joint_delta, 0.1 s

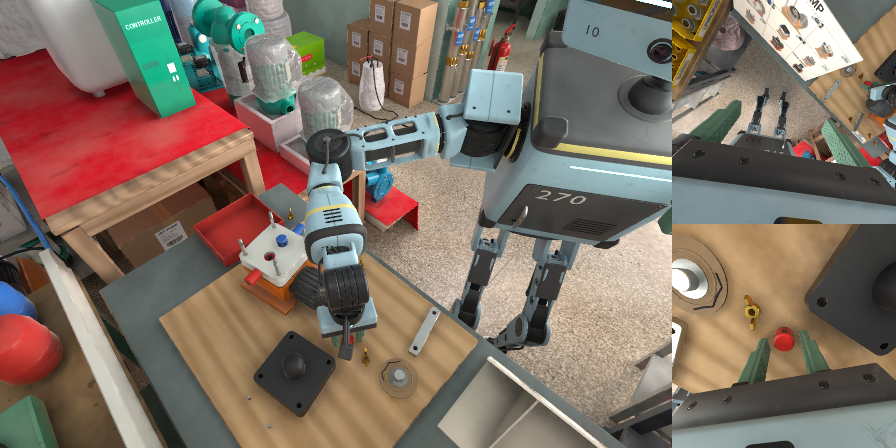R joints 95 71 -83 98 83 -81 0, 467 -442 39, 0 1 -100, 47 -88 0, 40. L joints 150 0 -81 59 121 -115 69, 432 -20 479, 0 0 -100, 0 -100 0, 110. Torso joints 447. Base. Camera 782 -348 772, -64 -22 -74, -28 96 -3

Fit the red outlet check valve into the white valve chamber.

R497499499499498505500500 B500500500
